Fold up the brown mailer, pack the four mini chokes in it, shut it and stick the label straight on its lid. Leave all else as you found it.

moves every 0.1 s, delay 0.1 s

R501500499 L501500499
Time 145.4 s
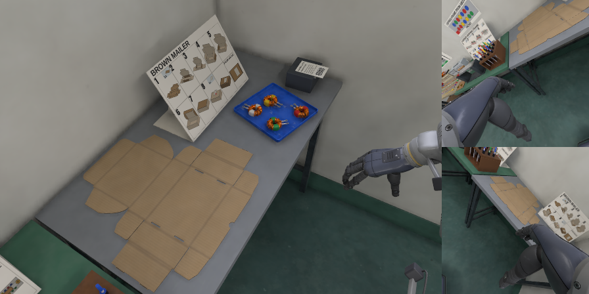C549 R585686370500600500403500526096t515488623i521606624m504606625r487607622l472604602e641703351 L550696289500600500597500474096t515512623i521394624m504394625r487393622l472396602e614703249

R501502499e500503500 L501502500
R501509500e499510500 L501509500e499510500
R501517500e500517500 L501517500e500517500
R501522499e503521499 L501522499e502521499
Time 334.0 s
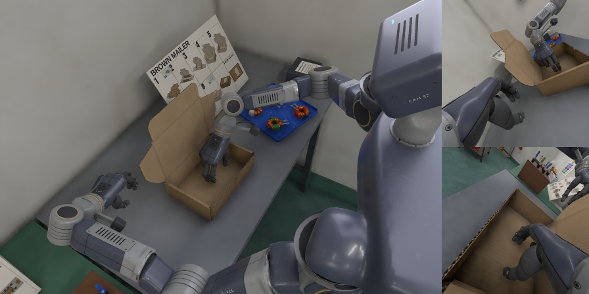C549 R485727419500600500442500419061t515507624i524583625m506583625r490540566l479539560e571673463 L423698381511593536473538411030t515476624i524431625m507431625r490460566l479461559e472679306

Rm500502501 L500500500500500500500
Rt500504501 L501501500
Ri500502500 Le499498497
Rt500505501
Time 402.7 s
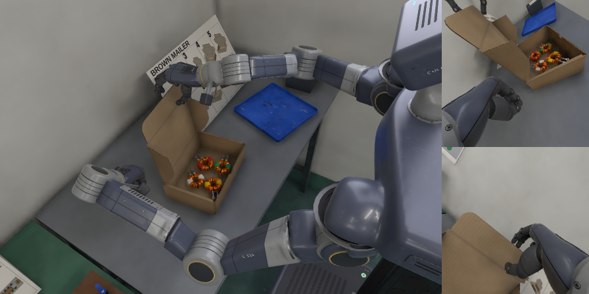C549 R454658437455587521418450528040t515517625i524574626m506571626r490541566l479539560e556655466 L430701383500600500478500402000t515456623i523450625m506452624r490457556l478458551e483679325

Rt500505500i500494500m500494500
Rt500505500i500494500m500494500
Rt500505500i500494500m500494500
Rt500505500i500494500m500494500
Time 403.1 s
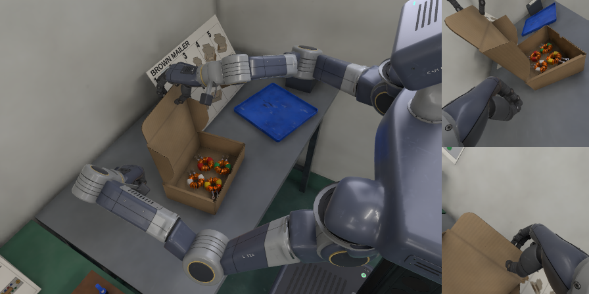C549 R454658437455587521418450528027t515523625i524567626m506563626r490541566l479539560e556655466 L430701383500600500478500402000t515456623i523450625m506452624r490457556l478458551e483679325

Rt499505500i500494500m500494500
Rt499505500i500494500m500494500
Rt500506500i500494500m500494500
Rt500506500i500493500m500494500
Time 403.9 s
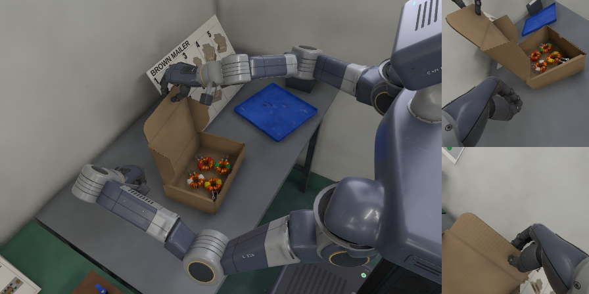C549 R454658437455587521418450528005t515533625i524554626m506551625r490541566l479539560e556655466 L430701383500600500478500402000t515456623i523450625m506452624r490457556l478458551e483679325

Rt502518494i497492497m499492496r500500497l500500497
Rt502522492i497490496m499490495l501500497
R501499500r500500497
Rt502521492r500500497l501501497
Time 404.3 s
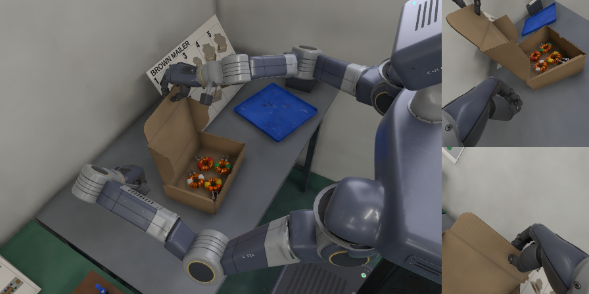C549 R454658437455587520418451528000t515535624i523552625m507549625r490541564l479539557e556655466 L430701383500600500478500402000t515456623i523450625m506452624r490457556l478458551e483679325

Rm498491495
Rr500500497
Rr500500497l500500498
hold
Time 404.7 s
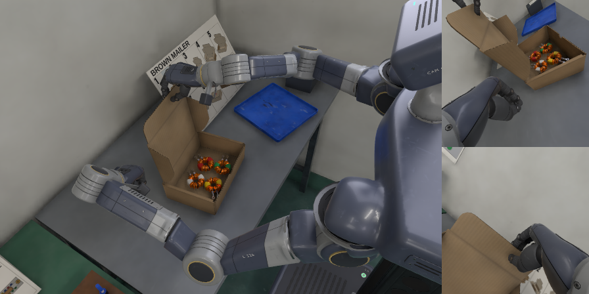C549 R454658437455587520418451528000t515535624i523551625m505549625r490541560l479540554e556655466 L430701383500600500478500402000t515456623i523450625m506452624r490457556l478458551e483679325

Rr500501497l500500498
hold
hold
R508501497504500507500r499501499l500501499
R515502493507500514500
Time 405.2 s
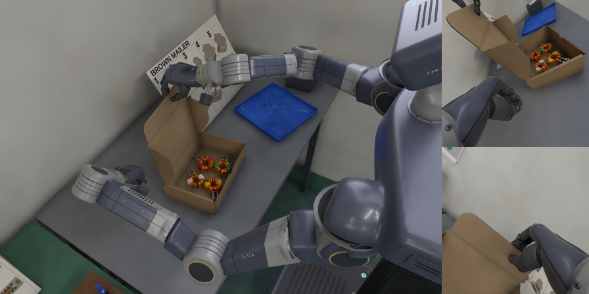C549 R454658437454586521418449528000t515535624i523551625m504549625r491541557l479540552e557657467 L430701383500600500478500402000t515456623i523450625m506452624r490457556l478458551e483679325

R519503491507500516500
R518505492508500516500
R515510493508500515500m501490494r500501499l500501499e519526501
R514514494508500515500e520527498
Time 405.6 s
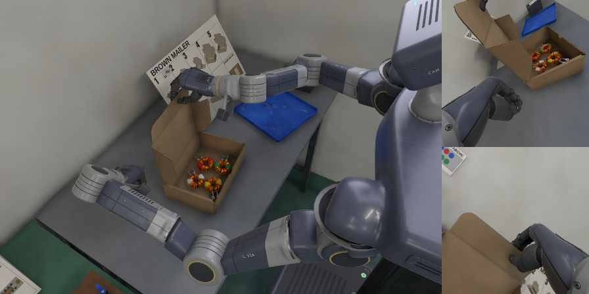C549 R461658434435570530433428521000t515536624i523553625m504550625r490542557l479541551e564668468 L430701383500600500478500402000t515456623i523450625m506452624r490457556l478458551e483679325

R513519494507500515500t501518493i498489496e521531495
R511523494507500515500
R508525495508500514500t500514495m496487492
R506527496508500514500
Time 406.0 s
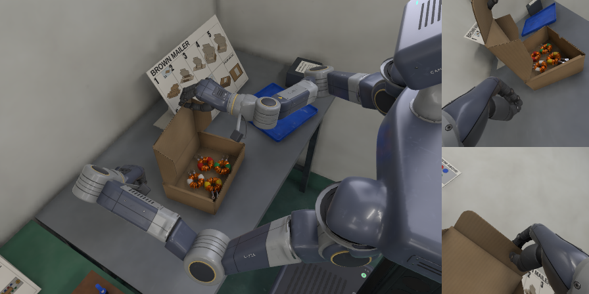C549 R466663432420548536453413513000t515541622i524553626m509552626r490543556l478542550e573681465 L430701383500600500478500402000t515456623i523450625m506452624r490457556l478458551e483678325

R503531498507499514500t501512496i497488495m496485492
R502529498506499512500
R501512499501500502500t501516494i498491496
R499494500495500491500
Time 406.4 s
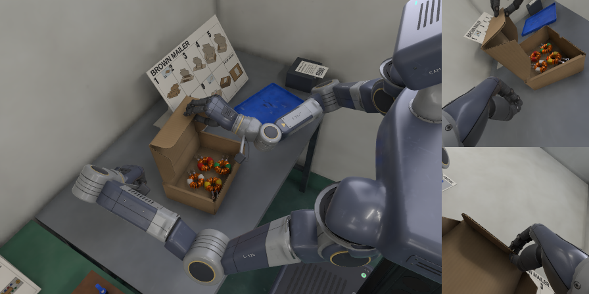C549 R467671431413528540471404504000t515537624i524552625m506551625r490543556l478542550e579689462 L430701383500600500478500402000t515456623i523450625m506452624r490457556l478458551e483678325

R498486502493500485500
R497485502492500484500e485481509
R496485502492500485500t502518493i498493497m499489493e481477510
R496486502493500487500
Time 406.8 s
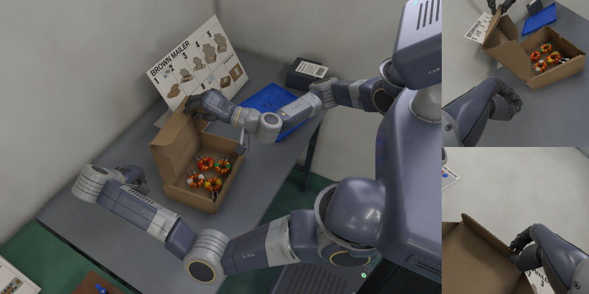C549 R466666431421549536452413513000t515537624i524551625m506549625r490543556l478542550e573681465 L430701383500600500478500402000t515456623i523450625m506452624r490457556l478458551e483679325

R498491500496500492500
R500496498499499497500
hold
hold
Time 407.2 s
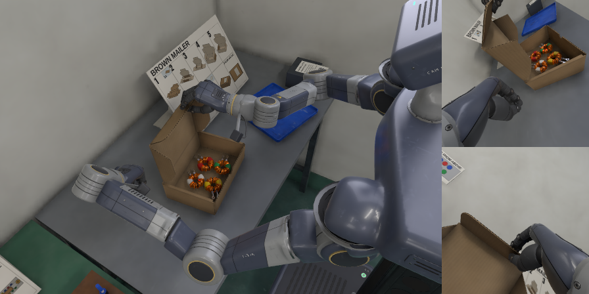C549 R465663432426559533443419516000t515537624i524551625m508549625r490543556l478542550e570678466 L430701383500600500478500402000t515456623i523450625m506452624r490457556l478458551e483679325

hold
R502500498t501514495i498495498m497491495 Lt503478489i497512494m499510494
R503500497t500505499i499498500m499497499 Lt505467481i495519491m499516490r500500501
R503499497t500499500i500501500m500501500 Lt505465479i495520490m498516489
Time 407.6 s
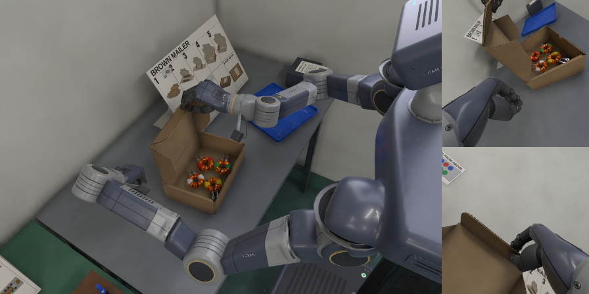C549 R466663431426559533443419516000t515537624i523551625m507549625r490543556l478542550e570678466 L430701383500600500478500402000t515456623i522450625m507452624r490457556l478458551e483679325

R504499497499500499500t500498500i501502500m501502500 Lt505465478i495520489m497516489r499499500
R504499497t500497499i501503499m501503499 Lt505467479i494519490
R503499497t501496500i500504500m501504500
R504499498t500488500i500514500m501517500r500498504l500499503
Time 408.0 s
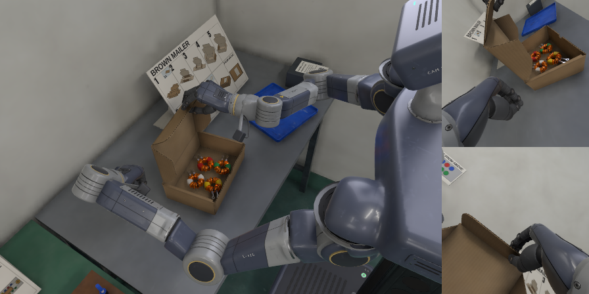C549 R467663430427560532442420517004t515534623i524554625m508552625r490543556l478542550e570678466 L430701383500600500478500402000t515453622i524451625m506453624r490457556l478458551e483679325

R504497499499501498500t500481501i501521501m500521500r500499504
R501489499496501493500t500475501i500525501m499525500r500498507l501498506
R498481496494500487500i499521500m498521500l500499503
R497479495493500484500t500491500r500500504e473466501
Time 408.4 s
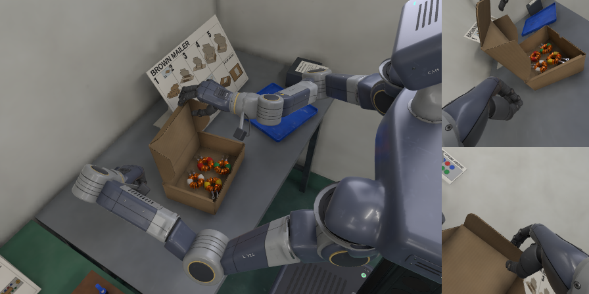C549 R467660430432566531436425520049t515513625i525578626m509577625r490541561l478540555e565673466 L430701383500600500478500402000t515453622i524451625m506453624r489457556l478458551e483679325

R496479495492500484500m498506500r500500502l500500502e474466499
R492481497492500484500r500500502e475469495
R488484499492500484500r500500502e476471492
R485487501492500484500r500500502l501500502e478474490
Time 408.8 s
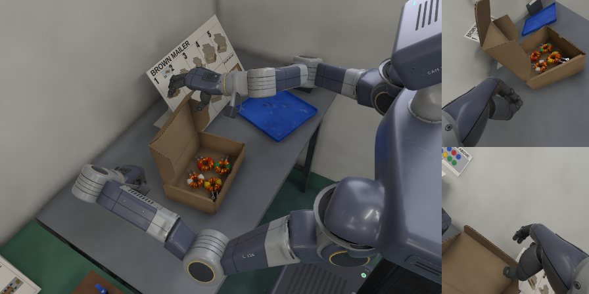C549 R465653427451584522420446527064t515508625i523586625m506586625r490541565l478540557e553658463 L430701383500600500478500402000t515453622i524451625m506453624r489457556l478458551e483678325

R484490501492500484500e479476488
R483496502492500485500e480478486
R482503502492500485500
R482510502492500485500
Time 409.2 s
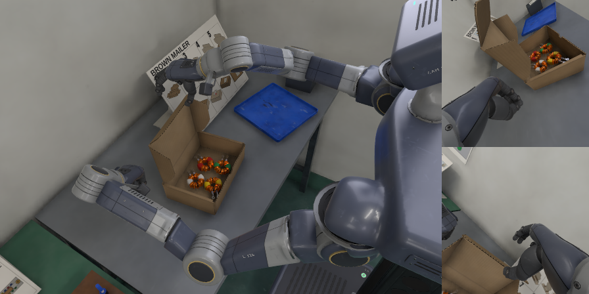C549 R458651427474596512409472532064t515508625i523586625m506586625r490541566l479540559e545648457 L430701383500600500478500402000t515453622i524451625m506453624r489457556l478458551e483679325

R484516500492500485500
R494519496492500486500
R505520491493500488500
R516520488496500491500t501500500
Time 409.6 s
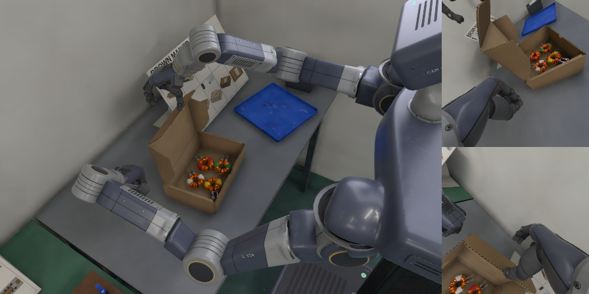C549 R454658426498600501406498533064t514507624i523586625m506586625r490541566l479540559e539646450 L430701383500600500478500402000t515453622i524451625m506453624r489457556l478458551e483679325

R524519486498500495500 L503500503
R528519485t502500500e509517509 L508505517
R530520486 L513510533
R528522488 L516513541
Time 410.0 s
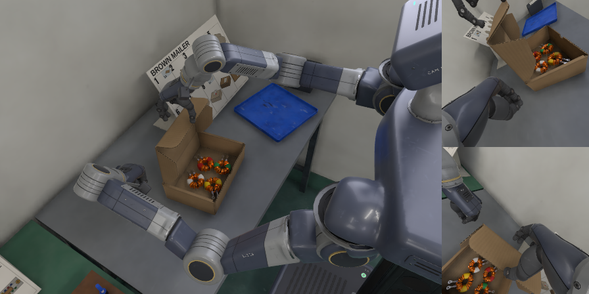C549 R464667419504600498406505533064t514507624i523586625m506586625r490541566l479540559e543654453 L431703388500600500478500402000t515453622i524451625m506453624r489457556l478458551e484679328

R525524489t502500500 L516514541
R523527489 L516514538
R523528488 L516512535
R519528490501500502500t501500500 L517511530
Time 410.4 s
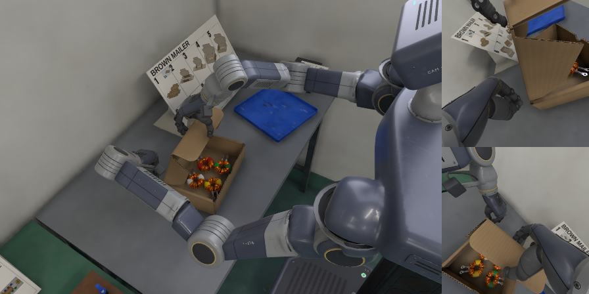C549 R475678415504600498406505533064t515507624i523587625m506586625r490541566l479540559e548664455 L437710406500600500478500402000t515453622i524451625m506453624r489457556l478458551e486680337

R514528492502500504500e514520504 L519510524
R510528494504500508500e517520505 L519508514e506508501
R508527496506501511500t501504500i501498500 L516504504
R506526498507501514500t500505500 L509501500
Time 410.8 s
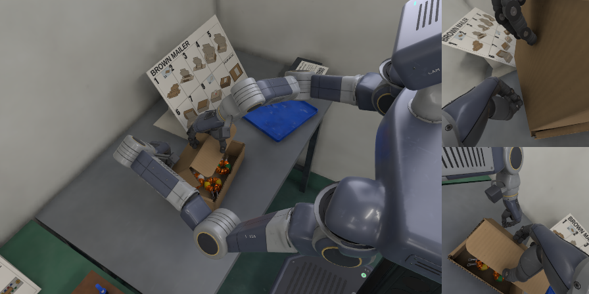C549 R481690412495600502406494533070t516503624i523587625m506587625r490541566l479540559e555674457 L445714415500600500478500402000t515453622i524451625m506453624r489457556l478458551e489683339

R504526499508500515500t500510501i500496500m500497500r500500499
R505526498509500515500t499512501m500496500r500500497l500500498
R506523496508500515500
R505515497505499510500r500500497l500500497 L502500499500500500500
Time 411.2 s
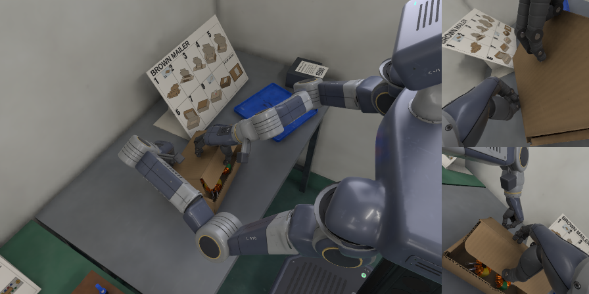C549 R482700411472595513410469532066t516504624i524585625m506585625r490541564l479540558e565684458 L446714415500600500479500402000t515453622i523451625m506453624r489457556l478458551e489684339

R501506499t500509500r500500497
Rm500497500l500500498
Rr500501497l500501498
Rt501507500
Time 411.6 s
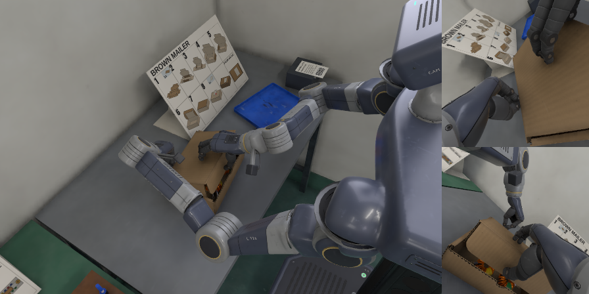C549 R483702411466593515412463530064t515506625i523585625m506585625r490541560l478540555e567686458 L446714416499600500479500402000t515453622i523451625m505453624r489457556l478458551e489684339

Rr500501498l500501498
R500501501499500498500t500505500m500499500 Lt505470481
R503503502497500493500t500502500i500499500r500500501l500499500e497494502 Lt503481489i497508495m500507494r500501502l500501501
R505504503494500487500t500499500i500501500m500501500l500499501 Lt501504499i501492500m501490500r500501503l501502506
R504504503493500485500t500498500i500502500m500502500 Lt499521502i501484500m501480501r501503508l501502505
